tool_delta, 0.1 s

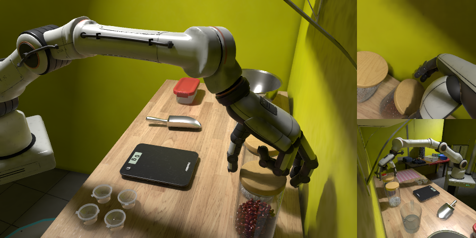R 182 416 490, 0 100 0, 96 1 -26, 110, tips 22 2 177, 33 134 178, 9 133 178, -14 57 93, -30 56 84. Camera 608, 0 51 86, 100 1 0

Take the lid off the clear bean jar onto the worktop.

R499500507500500500496t500498500i501501500m500499500r500500501l500500501
